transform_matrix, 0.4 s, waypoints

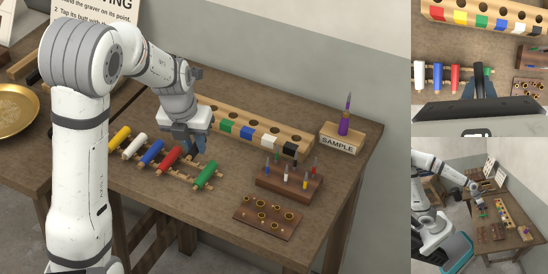R 436 -227 83, 12 -22 -97, -43 -89 15, 20. Base. Camera -566 -136 1039, 73 -8 -68, -12 -99 -1
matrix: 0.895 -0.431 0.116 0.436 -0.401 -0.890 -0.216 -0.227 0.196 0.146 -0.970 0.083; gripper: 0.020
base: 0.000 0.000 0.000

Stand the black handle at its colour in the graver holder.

matrix: 0.969 -0.042 -0.244 0.441 -0.112 -0.953 -0.282 -0.268 -0.220 0.301 -0.928 0.093; gripper: 0.012
base: -0.001 0.000 0.001
